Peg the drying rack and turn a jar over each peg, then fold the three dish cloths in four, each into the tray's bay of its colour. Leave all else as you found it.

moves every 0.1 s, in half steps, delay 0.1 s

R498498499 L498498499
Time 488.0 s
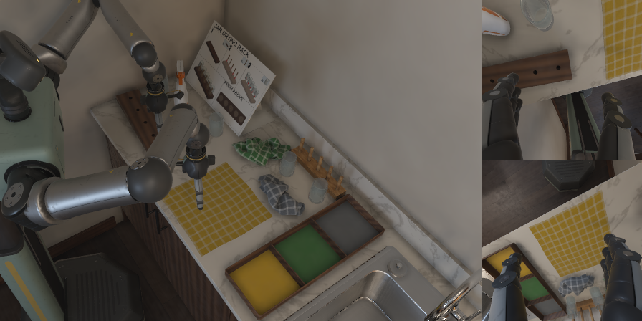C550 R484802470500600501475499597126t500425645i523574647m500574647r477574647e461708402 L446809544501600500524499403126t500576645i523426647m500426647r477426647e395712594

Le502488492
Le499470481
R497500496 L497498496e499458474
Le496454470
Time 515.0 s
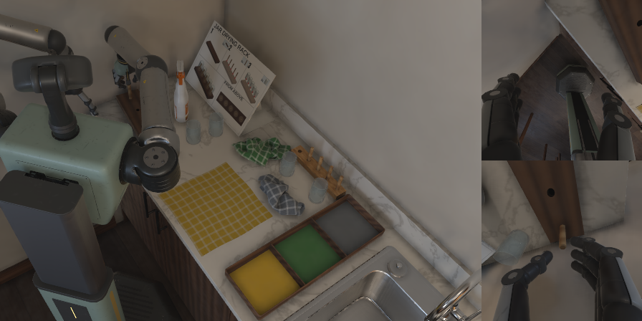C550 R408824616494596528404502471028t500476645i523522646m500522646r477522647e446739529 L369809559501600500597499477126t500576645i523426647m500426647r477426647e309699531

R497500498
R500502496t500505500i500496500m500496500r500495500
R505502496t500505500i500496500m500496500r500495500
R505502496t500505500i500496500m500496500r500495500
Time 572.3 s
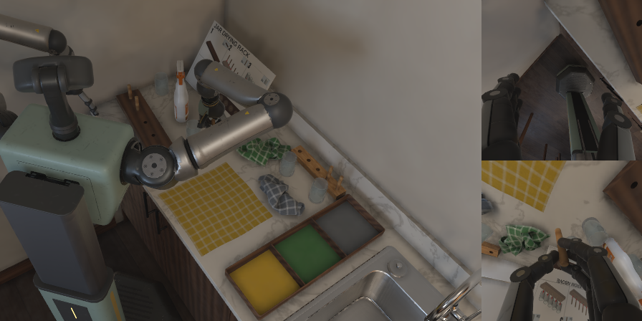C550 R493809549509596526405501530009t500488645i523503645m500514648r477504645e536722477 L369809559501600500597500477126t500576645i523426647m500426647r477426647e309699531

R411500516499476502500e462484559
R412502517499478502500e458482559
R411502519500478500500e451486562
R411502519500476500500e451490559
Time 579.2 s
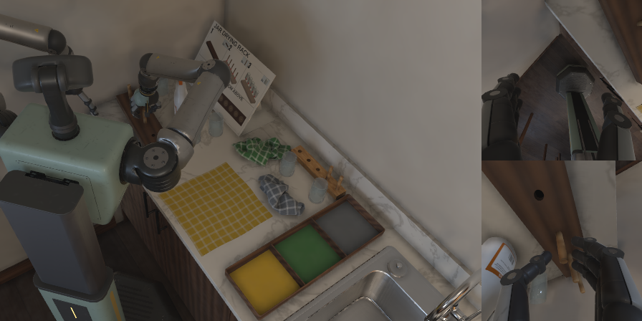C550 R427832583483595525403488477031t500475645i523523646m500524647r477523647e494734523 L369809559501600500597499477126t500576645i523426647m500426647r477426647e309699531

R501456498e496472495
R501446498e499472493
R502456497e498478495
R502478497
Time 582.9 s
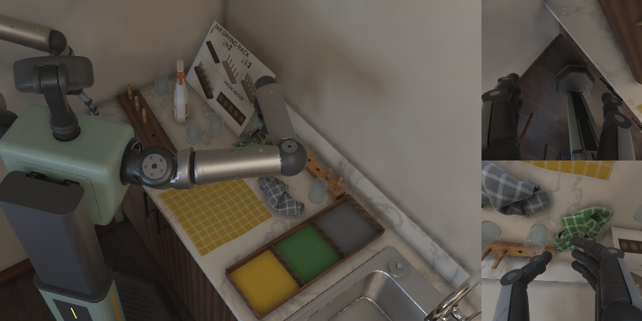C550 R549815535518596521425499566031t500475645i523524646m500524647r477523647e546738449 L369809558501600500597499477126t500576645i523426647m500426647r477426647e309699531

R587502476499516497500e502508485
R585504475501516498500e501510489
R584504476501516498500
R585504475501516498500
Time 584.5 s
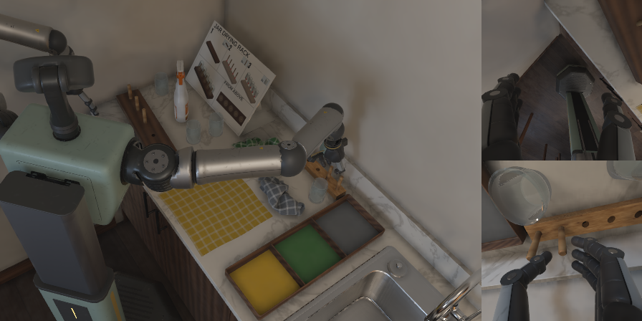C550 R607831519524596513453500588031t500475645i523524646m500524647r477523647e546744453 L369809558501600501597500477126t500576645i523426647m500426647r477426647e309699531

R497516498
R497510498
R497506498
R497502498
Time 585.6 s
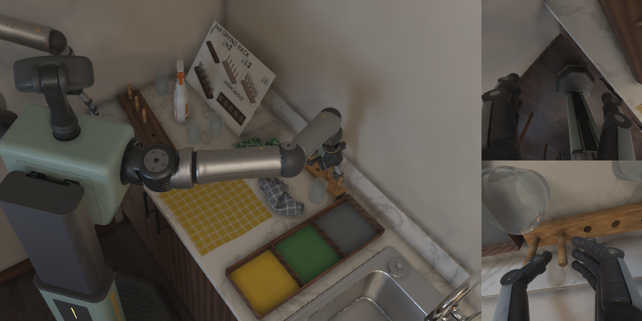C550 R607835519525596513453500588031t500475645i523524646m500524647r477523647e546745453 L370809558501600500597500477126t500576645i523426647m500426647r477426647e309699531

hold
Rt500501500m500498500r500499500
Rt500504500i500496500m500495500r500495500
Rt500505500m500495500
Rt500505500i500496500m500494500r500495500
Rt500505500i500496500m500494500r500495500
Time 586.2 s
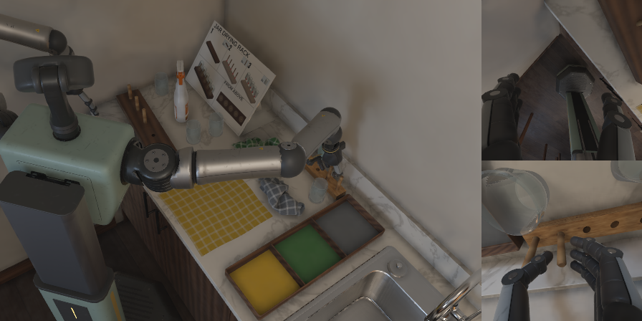C550 R607835519525596513453500588025t500478645i523521646m500520647r477520647e546745453 L370809558501600500597500477126t500576645i523426647m500426647r477426647e309699531

Rt500505500i500496500m500494500r500495500
Rt500505500i500496500m500494500r500495500
Rt500505500i500496500m500494500r500494500
Rt500505500i500496500m500494500r500494500
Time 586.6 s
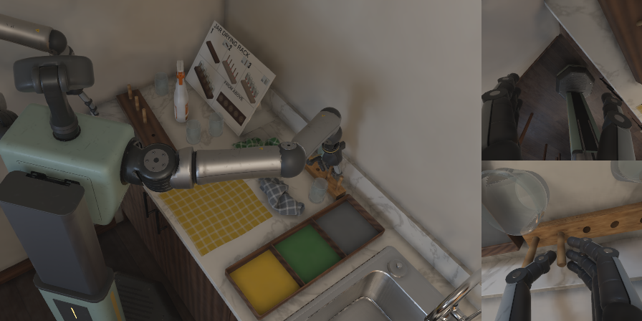C550 R607835519525596513453500588013t500483645i523517646m500514647r477514647e546745453 L370809558501600500597500477126t500576645i523426647m500426647r477426647e309699531

Rt500499500i500496500m500499499r500494500
Rt500499500i500496500r500494500
Ri500496501r500495500
Ri500496501
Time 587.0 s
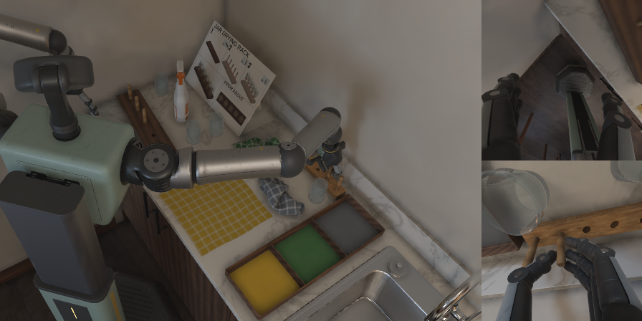C550 R607835519525596513453500588011t500483645i523513646m500513647r477508647e546745453 L369809558501600500597500477126t500576645i523426647m500426647r477426647e309699531

Ri500495500
Ri500494499
Rt500504499i500498499m500499500r500498499
Rt500501500i500499500m500500501r500499500
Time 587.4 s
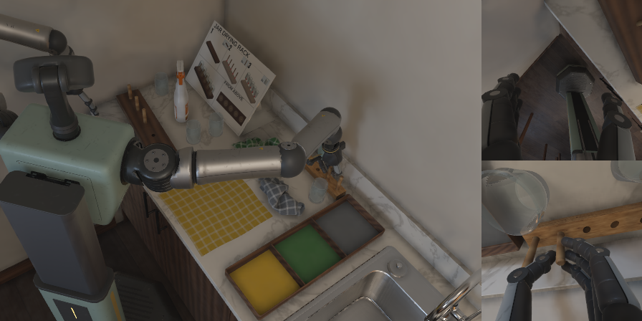C550 R607835519525596513453500588011t500483645i523507647m500512646r477505647e546745453 L370809558501600500597500477126t500576645i523426647m500426647r477426647e309699531

Rt500505500i500498500m500497500
Rt500505500m500495500
Rt500505500m500494500
Rt500501500m500498500
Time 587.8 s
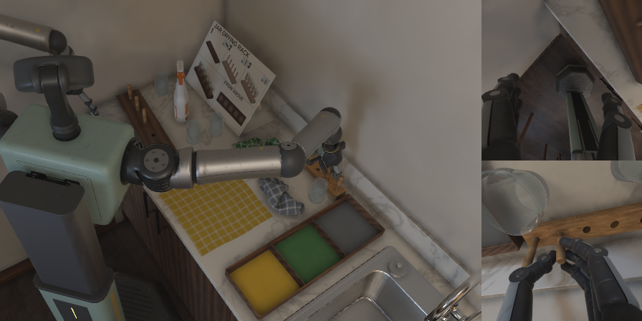C550 R607835519525596513453500588006t500487645i523505647m500510647r477504647e546745453 L370809558501600500597500477126t500576645i523426647m500426647r477426647e309699531

Rt500503498i500498499m500499499r500498499
Rt500506497i500496498m500498498r500496498
Rt500509496i500495498m500496498r500495498
Rt500506497i500496498m500497498
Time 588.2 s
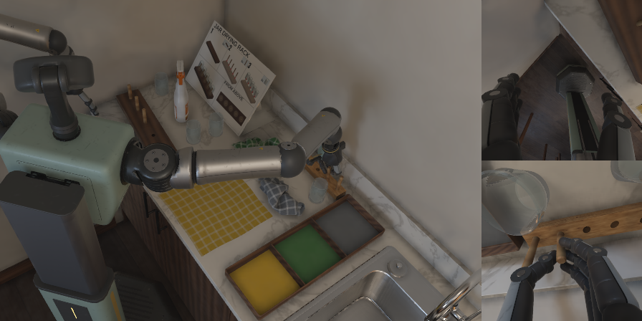C550 R607835519525596513453500588003t500489645i523505646m500509647r477502646e546745453 L370809558501600500597500477126t500576645i523426647m500426647r477426647e309699531

Rt500504499i500497499m500497499r500499500
hold
hold
R497492498t500504498i500496499
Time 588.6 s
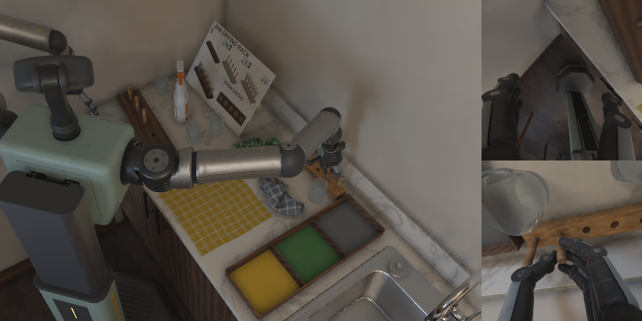C550 R607835519524596513453500588001t500490644i523504646m500509646r477499645e546745453 L369809558501600500597500477126t500576645i523426647m500426647r477426647e309699531

R497488498
R499482497
R499474497
R497466498
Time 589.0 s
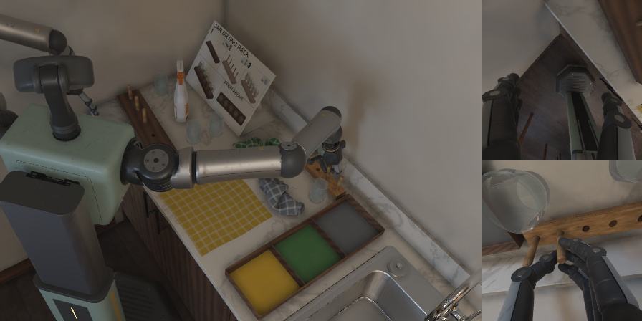C550 R607834519524596513453500588001t500490644i523504647m500509646r477500645e546745453 L370809558501600500597500477126t500576645i523426647m500426647r477426647e309699531

R497460498
R496436495
R490416494
R468418500500496500500t500504499i500496498m500496499r500499500
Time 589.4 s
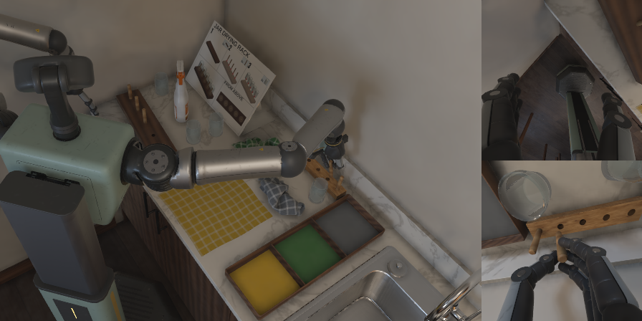C550 R607824519524596513453500588000t500490644i523504647m500508646r477500645e546743451 L370809559501600500597500477126t500576645i523426647m500426647r477426647e309699531

R445432508498492499500m500495498
R425456515498488499500t500505498i500495498r500498499
R413484520500486500500t500506498
R407494523500484500500
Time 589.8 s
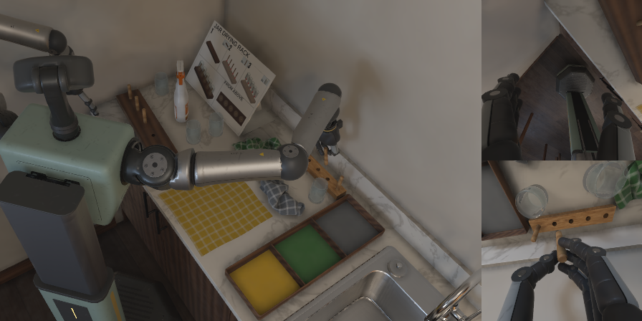C550 R596810521524596514448500585000t500490644i523504646m500508646r477499645e546741447 L369809558501600500597500477126t500576645i523426647m500426647r477426647e309699531

R407496523499484502500
R408496521499484502500i500495497e498488503
R408496521500482500500e498484503
R409494522500482500500e499486511
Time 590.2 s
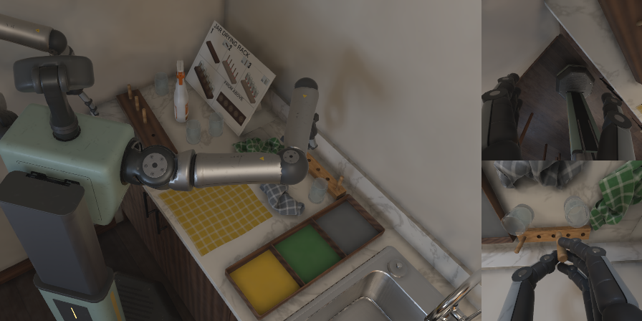C550 R576810527522596517438500579000t500491644i523504647m500508646r477498645e546741444 L370809558501600500597500477126t500576645i523426647m500426647r477426647e309699531

R408498521499484502500e499490518
R407498523501484503500e498486520
R407498523499484502500
R409496522500484500500
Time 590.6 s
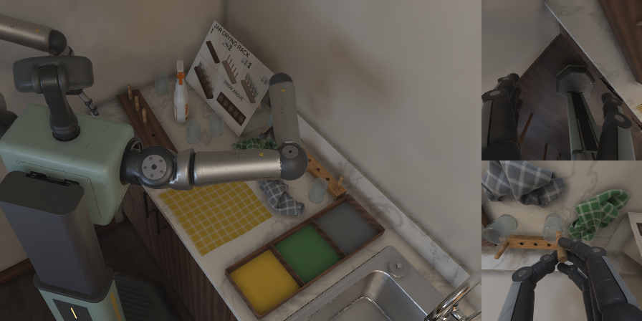C550 R556809532520596520429500570000t500491644i523504646m500508646r477498645e546738447 L369809558501600500597500477126t500576645i523426647m500426647r477426647e309699531

R409498522500484500500
R407496523501484503500
R407496523499482502500e492476543
R409496522500482500500e488470546
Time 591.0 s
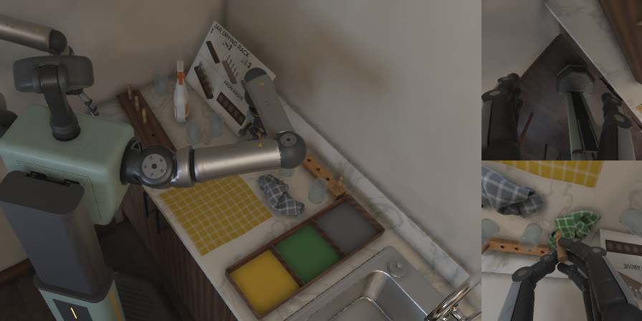C550 R536809538517596522421500561000t500491644i523504646m500508646r477498645e545735454 L369809558501600500597500477126t500576645i523426647m500426647r477426647e309699531

R410498521500482500500e486472549
R410500521499482502500e484476553
R410504521499480502500e479476557
R410506521502478501500
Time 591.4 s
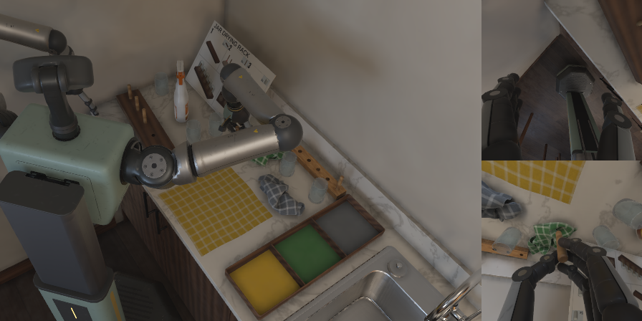C550 R517809543514596524413501549000t500491644i523503646m500508646r477498645e542729464 L369809558501600501597500477126t500576645i523426647m500426647r477426647e309699531

R409506520502476501500
R409506520500476500500
R410508521500476500500
R410508521499476502500e465484563
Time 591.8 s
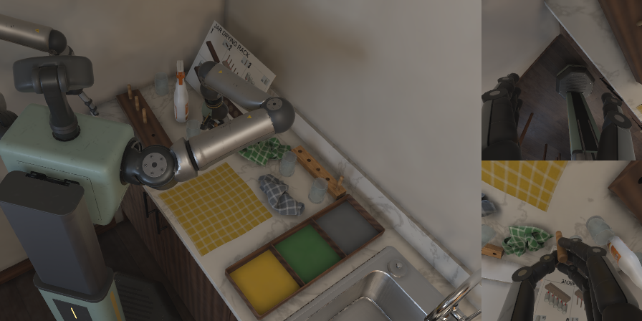C550 R497811548510596526406501533000t500491644i523503646m500508646r477498645e536725477 L369809558501600501597500477126t500576645i523426647m500426647r477426647e309699531

R410508521499476502500e460482563
R413508520500478500500e458488562
R411508519502478501500e457494561
R411506519502476501500e452496560
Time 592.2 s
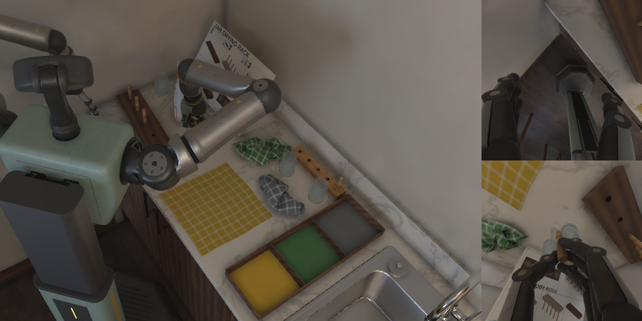C550 R477813553505596527401500516000t500491644i523503646m500508646r477498645e527721491 L369809559501600500597500477126t500576645i523426647m500426647r477426647e309699531

R410506521500476500500e448496560
R413508520500478500500e444500558
R413508520500478500500e445502554
R412514522500476500500e442506554
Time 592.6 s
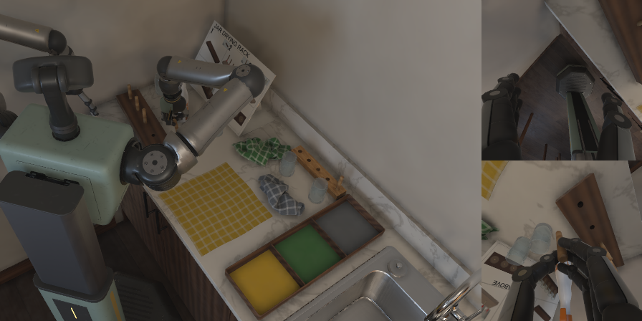C550 R454815559500596528400501497000t500491644i523503646m500508646r477498645e512720507 L369809559501600500597499477126t500576645i523426647m500426647r477426647e309699531

R419522521502478501500t500504499i500494498m500494498e445512549
R436530519501484503500
R459536516499490502500
R478534511
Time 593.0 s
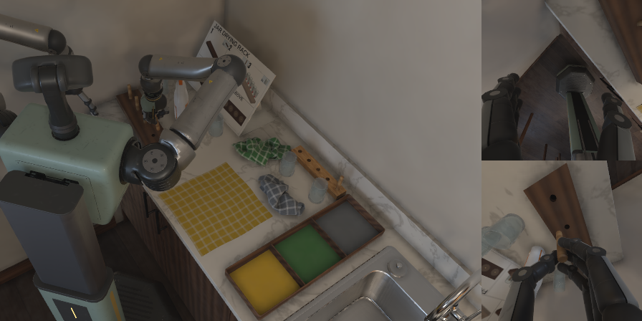C550 R439820563496596527401500483000t500491644i523503646m500507646r477498645e504722514 L369809559501600500597499477126t500576645i523426647m500426647r477426647e309698531

R492528507
R499516502
R501504498502500501500
hold
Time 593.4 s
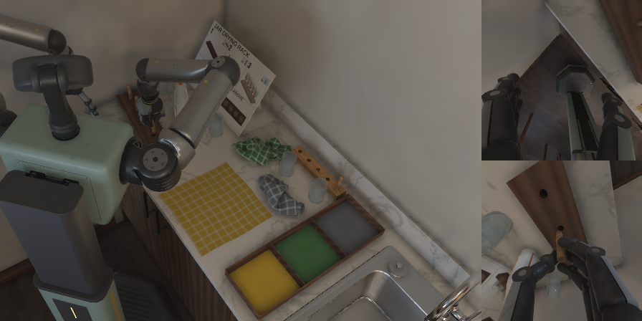C550 R436826566495596527402500481000t500490645i523503646m500507646r477498645e500727518 L369809559501600500597499477126t500576645i523426647m500426647r477426647e309699531

hold
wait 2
R502500497
R505500496
hold
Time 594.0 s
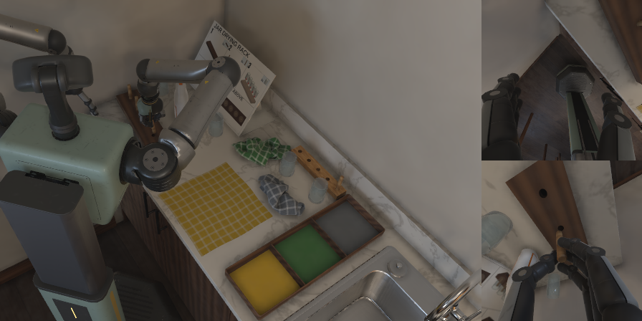C550 R436826565495596527402500481000t500490645i523503646m500507646r477498645e501727517 L369809559501600500597499477126t500576645i523426647m500426647r477426647e309699531

hold
hold
R500500500497500501500
R499500502493500501500
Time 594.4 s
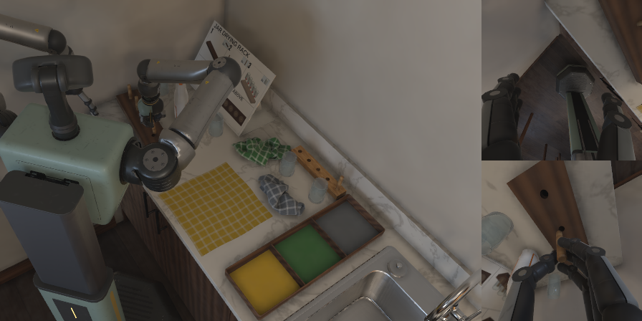C550 R437826565495596527402500481000t500490645i523503646m500507646r477498645e501727517 L369809559501600500597499477126t500576645i523426647m500426647r477426647e309699531

R498500503490500501500
R497502505488500500500
R500504504487500502500
R500502504487500502500
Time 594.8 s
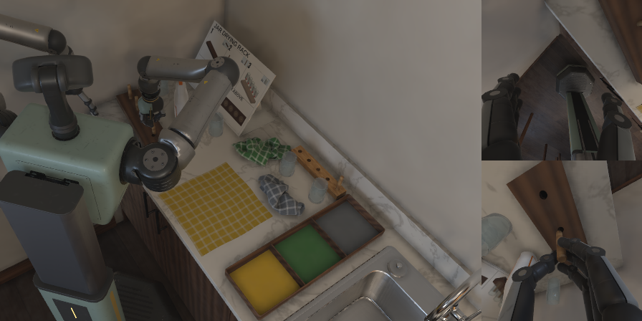C550 R436827566494598520402498482000t500490645i523503646m500507646r477498645e499727519 L369809559501600500597499477126t500576645i523426647m500426647r477426647e309699531

R500502504486500501500
R497502505486500501500
R498502503490500501500
R499502502492500502500
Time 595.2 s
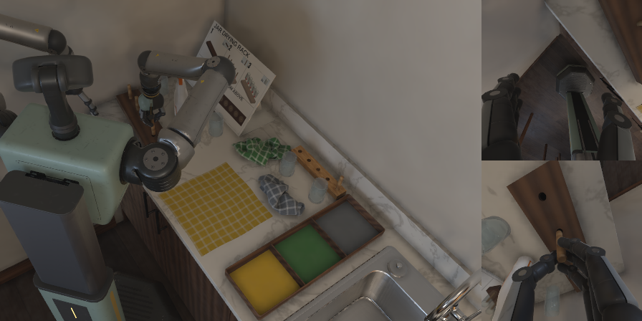C550 R436828568493599510402495482000t500490645i523503646m500507646r477498645e496729520 L369809559501600500597499477126t500576645i523426647m500426647r477426647e309699531

hold
hold
hold
R502498497
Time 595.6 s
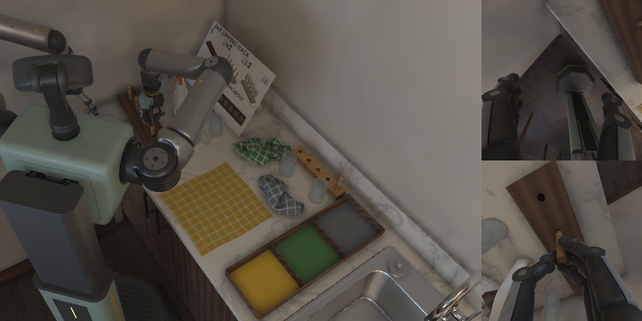C550 R436828568492599506402493482000t500490645i523503646m500507646r477498645e495729521 L369809559501600500597499477126t500576645i523426647m500426647r477426647e309699531

R504500497
R504502497
R501504498
R501504498
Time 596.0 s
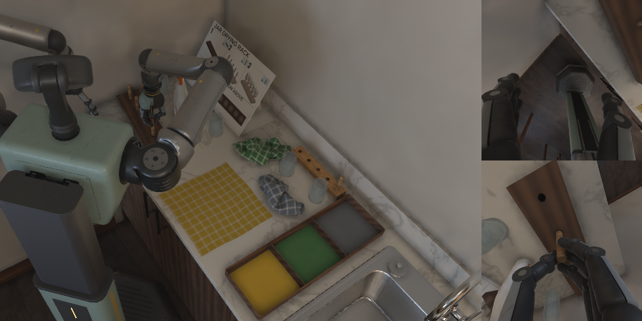C550 R436829568492599506402493482000t500490645i523503646m500507646r477498645e496730521 L369809559501600500597499477126t500576645i523426647m500426647r477426647e309699531

R499504497
R500506496
R502508497
R501510498
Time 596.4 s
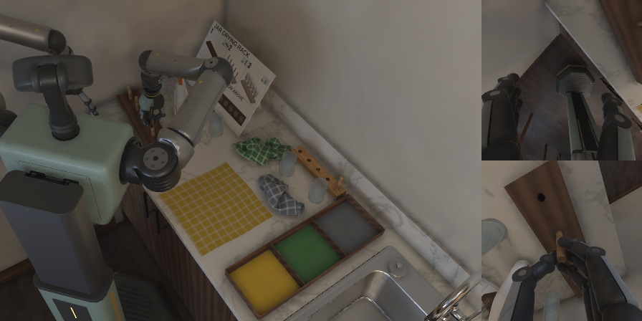C550 R436830568492600506402493482000t500490645i523503646m500507646r477498645e495731521 L369809559501600500597499477126t500576645i523426647m500426647r477426647e309699531

R501510498
R499512497e494502503
R501512498
R502510497
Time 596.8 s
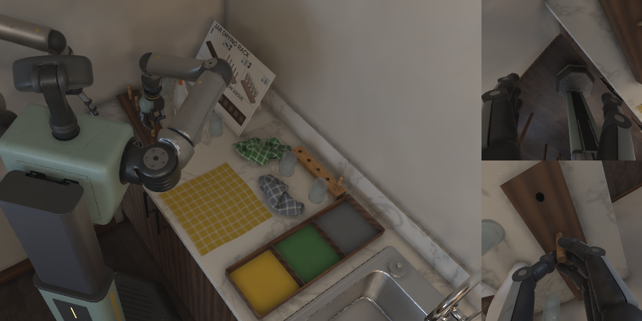C550 R436834568492600506402493482000t500490645i523503646m500507646r477498645e495732522 L369809559501600500597499477126t500576645i523426647m500426647r477426647e309699531

R500508496
R501506498
R501504498
Ri500496498m500497498
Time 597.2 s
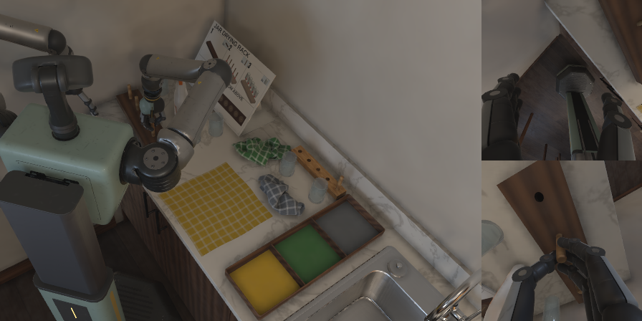C550 R436835568492599506402493482000t500490645i523502646m500506646r477498645e495732522 L369809558501600500597499477126t500576645i523426647m500426647r477426647e309699531

Rt500506497m500497498
hold
hold
Rt500502499i500498499m500498499
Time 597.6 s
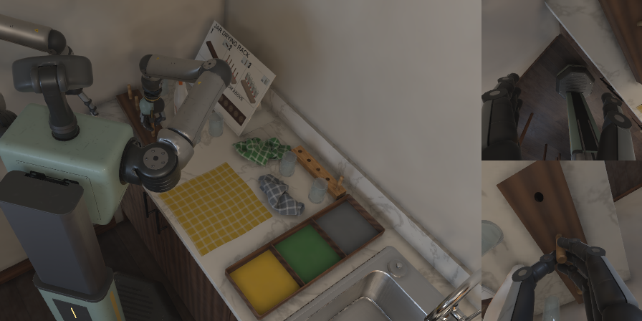C550 R436835568492600506402493482000t500491644i523502646m500507646r477498645e495733522 L369809559501600500597499477126t500576645i523426647m500426647r477426647e309699531

R501500498t500500501i500499500m500499500
R501498498t500499500i500501500m500501500r500501500
Rt500499500
R502498497t500499500i500501500m500501500r500502500
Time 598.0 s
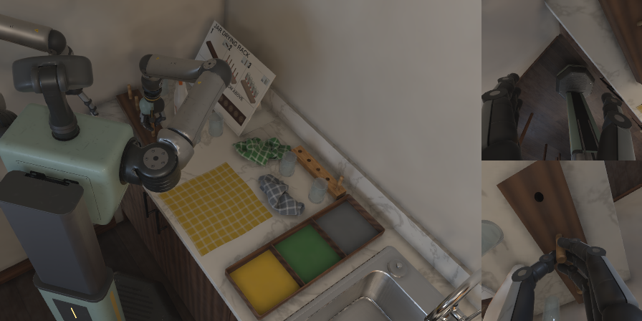C550 R436835568492600506402493482001t500489645i523503646m500508646r477498645e495733522 L369809559501600500597499477126t500576645i523426647m500426647r477426647e309699531

R502496497t500499500i500501500m500502500r500502500
R501488498t500495500i500506500m500505500r500506501
R501478498t500491499i500512500m500511500r500514501
R502468497t500486499i500518500m500514500r500515501
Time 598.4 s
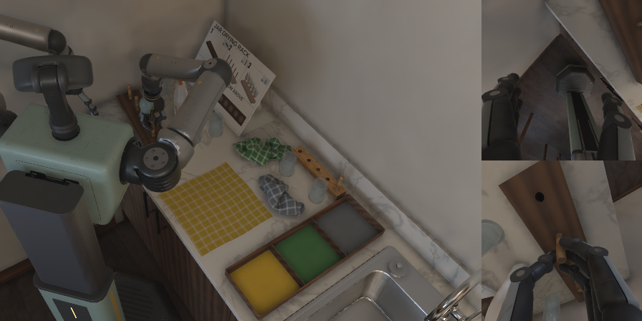C550 R436833568492599506402493482007t500486645i523506646m500511646r477502645e495732522 L369809559501600500597499477126t500576645i523426647m500426647r477426647e309699531

R500460496t500487499i500517500m500513500r500516501
R500452496t500492500i500510500m500508500r500514501
R501450498t500498501i500504501m500502501
R501466498
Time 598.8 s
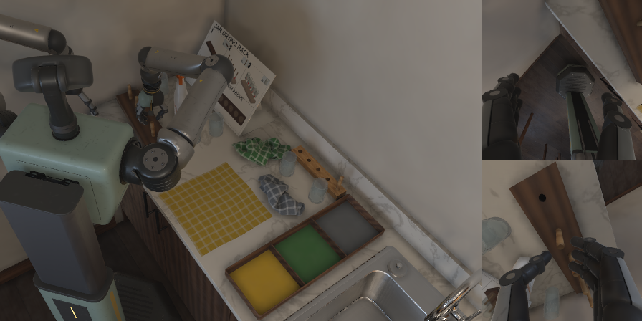C550 R436824568492599506402493482032t500474645i523523646m500524646r477520646e496728520 L369809559501600500597499477126t500576645i523426647m500426647r477426647e309699531

Rt500501500
hold
hold
hold
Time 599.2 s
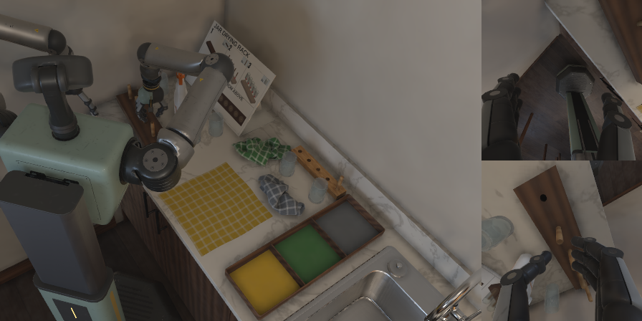C550 R436822568492599506402493482031t500475645i523523647m500523647r477523646e496725520 L369809559501600500597499477126t500576645i523426647m500426647r477426647e309699531

R538494485504510497500
R575490473506518497500e560490463
R591488469506522497500e569490454
R589490468505522498500e563494453
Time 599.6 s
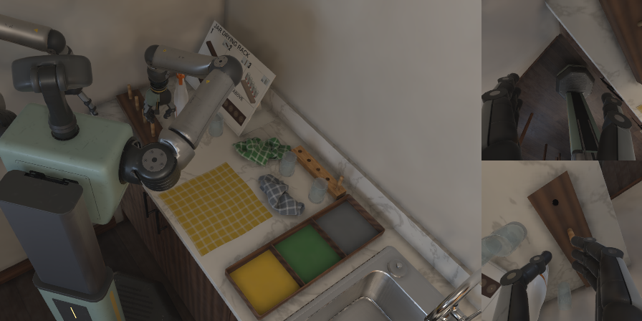C550 R446820565494599510401495491031t500475645i523523647m500523647r477523646e503724516 L369809559501600500597499477126t500576645i523426647m500426647r477426647e309699531

R588490469505522498500
R583490471505520496500
R586490470505522496500
R583488471506522497500
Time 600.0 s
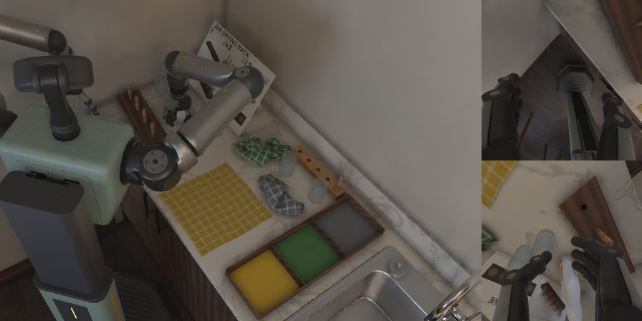C550 R465819559498599514400497507031t500475645i523523647m500523647r477523646e517723504 L369809559501600500597499477126t500576645i523426647m500426647r477426647e309699531

R586488470506522497500
R586490470505522496500e544502442
R585490472505522496500e540502442
R582490473505520496500e538508441
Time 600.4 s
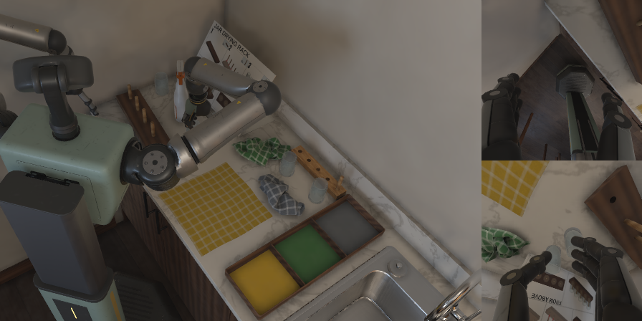C550 R487816553504598519403499526031t500475645i523523647m500523647r477523646e531725487 L369809558501600500597499477126t500576645i523426647m500426647r477426647e309699531

R582488473506522497500e534510439
R583490471506522497500
R585488472506522497500
R585490472505522496500
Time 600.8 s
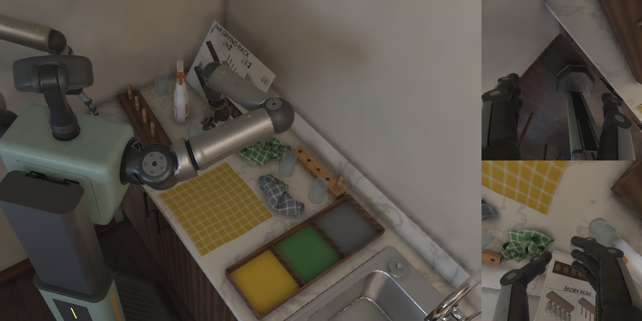C550 R506814547509597522409499541031t500475645i523523647m500523647r477523646e539728473 L369809558501600500597499477126t500576645i523426647m500426647r477426647e309699531

R586492470505520496500
R581494470504520497500
R581498470502518497500e515520449
R581500470501516498500e510516453
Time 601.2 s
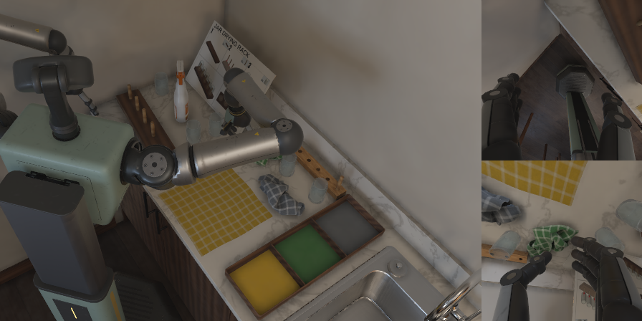C550 R525813541514596523416500554031t500475645i523523647m500523647r477523646e544733459 L369809558501600500597499477126t500576645i523426647m500426647r477426647e309699531

R582502468501516498500
R583504466501518498500
R582504468500518500500
R582504468500516500500
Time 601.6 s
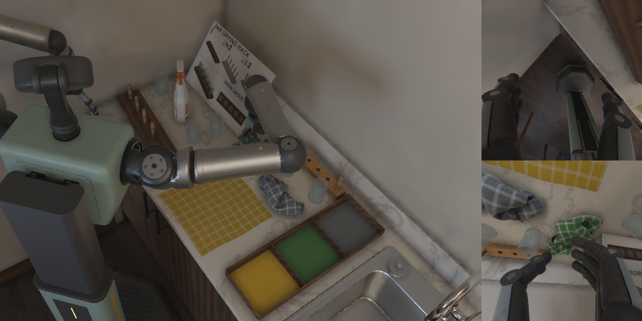C550 R541815535517596522423499563031t500475645i523523647m500523647r477523646e546737451 L369809558501600500597499477126t500576645i523426647m500426647r477426647e309699531

R582504468501516498500
R582504468499516497500
R583502466498516499500
R580502467500516500500
